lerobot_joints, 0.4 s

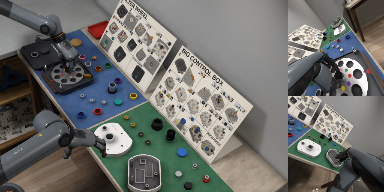R joints 73 121 -59 120 -77 60 -156, 464 -318 1073, 0 0 -100, 100 0 0, 96, tips 17 -13 122, 29 106 123, 6 107 125, -18 107 121. L joints 101 95 -108 114 125 -40 -35, 539 278 920, 0 0 -100, -56 83 0, 11, tips 17 -28 123, 25 -64 125, 6 -45 64, -14 -42 57. Torso joints 573. Base. Camera 291 -1117 2180, 30 64 -71, 93 -35 8
{"right_j1.pos": 72.6, "right_j2.pos": 120.6, "right_j3.pos": -58.6, "right_j4.pos": 119.8, "right_j5.pos": -77.1, "right_j6.pos": 60.2, "right_j7.pos": -156.1, "right_grip.pos": 100, "right_thumb_x.pos": 16.8, "right_thumb_y.pos": -12.6, "right_thumb_z.pos": 122.0, "right_index_x.pos": 29.1, "right_index_y.pos": 106.0, "right_index_z.pos": 123.5, "right_middle_x.pos": 5.6, "right_middle_y.pos": 106.9, "right_middle_z.pos": 124.6, "right_ring_x.pos": -18.0, "right_ring_y.pos": 106.8, "right_ring_z.pos": 121.1, "left_j1.pos": 101.3, "left_j2.pos": 95.0, "left_j3.pos": -108.1, "left_j4.pos": 114.5, "left_j5.pos": 124.8, "left_j6.pos": -40.2, "left_j7.pos": -35.2, "left_grip.pos": 11, "left_thumb_x.pos": 16.7, "left_thumb_y.pos": -27.5, "left_thumb_z.pos": 123.0, "left_index_x.pos": 25.1, "left_index_y.pos": -64.2, "left_index_z.pos": 125.0, "left_middle_x.pos": 5.6, "left_middle_y.pos": -45.2, "left_middle_z.pos": 63.6, "left_ring_x.pos": -13.5, "left_ring_y.pos": -42.4, "left_ring_z.pos": 56.8, "t1.pos": 573.3, "forward.pos": 0.0, "left.pos": 0.0, "turn_left.pos": 0.0}

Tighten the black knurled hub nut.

{"right_j1.pos": 72.5, "right_j2.pos": 120.6, "right_j3.pos": -58.8, "right_j4.pos": 120.0, "right_j5.pos": -77.3, "right_j6.pos": 60.0, "right_j7.pos": -156.0, "right_grip.pos": 100, "right_thumb_x.pos": 16.8, "right_thumb_y.pos": -12.6, "right_thumb_z.pos": 122.0, "right_index_x.pos": 29.1, "right_index_y.pos": 105.9, "right_index_z.pos": 123.5, "right_middle_x.pos": 5.6, "right_middle_y.pos": 106.9, "right_middle_z.pos": 124.6, "right_ring_x.pos": -18.0, "right_ring_y.pos": 106.8, "right_ring_z.pos": 121.1, "left_j1.pos": 93.5, "left_j2.pos": 84.3, "left_j3.pos": -97.6, "left_j4.pos": 96.9, "left_j5.pos": 142.5, "left_j6.pos": -63.6, "left_j7.pos": -74.9, "left_grip.pos": 0, "left_thumb_x.pos": 17.3, "left_thumb_y.pos": -33.9, "left_thumb_z.pos": 121.8, "left_index_x.pos": 24.5, "left_index_y.pos": -56.3, "left_index_z.pos": 122.8, "left_middle_x.pos": 5.6, "left_middle_y.pos": -45.2, "left_middle_z.pos": 63.5, "left_ring_x.pos": -13.5, "left_ring_y.pos": -42.4, "left_ring_z.pos": 56.7, "t1.pos": 575.3, "forward.pos": -0.2, "left.pos": 0.0, "turn_left.pos": 0.0}
